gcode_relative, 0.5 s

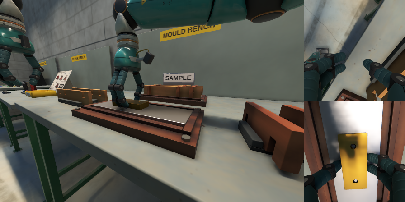R 495 80 46, -1 0 -100, -88 48 1, 44, tips 0 -31 145, 12 30 147, -12 30 147. L 512 431 105, 0 0 -100, 100 0 0, 31, tips 0 25 146, 12 -24 146, -12 -24 146. Base. Camera 188 3 108, 98 3 -20, 3 -100 0

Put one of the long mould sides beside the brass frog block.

T1 G91 G1 X-0.2 Y-28.3 Z57.0 A0.0 B0.0 C15.4 S64.8
T1 M100 (thumb) 0.0 -11.3 0.2
T1 M100 (index) 0.0 8.5 0.1
T1 M100 (middle) 0.0 8.5 0.1
T2 G91 G1 X0.0 Y0.0 Z0.0 A0.0 B0.0 C0.0 S31.8
